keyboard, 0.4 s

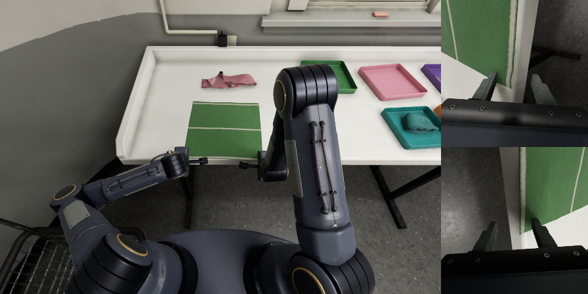R 165 755 425, 0 81 58, 0 -58 81, 59. L -144 754 442, 0 82 57, -1 57 -82, 59. Base. Head 0 56. Camera 749, 0 83 56, 100 0 0

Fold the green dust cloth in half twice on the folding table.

R> a1 s10 x1 L> s18 x1
